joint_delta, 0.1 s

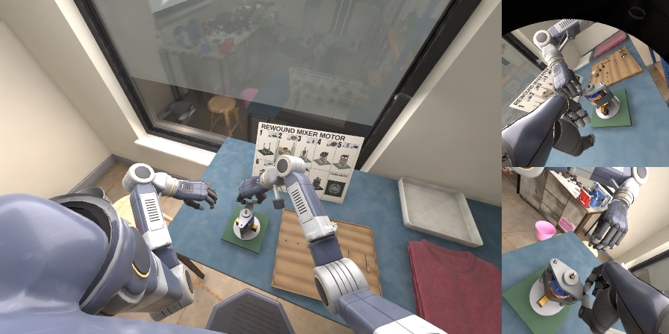R joints -28 38 -9 61 40 -84 -68, 426 146 134, 0 0 -100, -25 97 0, 0, tips 16 37 105, 20 56 108, 6 45 72, -10 41 64, -22 40 57. L joints 48 8 -2 99 52 -114 -89, 350 287 154, 10 -18 -98, -46 87 -21, 19, tips 15 -30 125, 21 -64 125, 4 -65 126, -12 -65 122, -28 -67 109. Torso joints 708. Base. Camera 105 28 764, 60 22 -77, 34 -94 0

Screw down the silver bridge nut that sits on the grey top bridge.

R500499500501500500500500t503499501i499500500m500500499r500500500l500500499 Lt500500500i500500500m500500501r500500500l500500500 B500500500
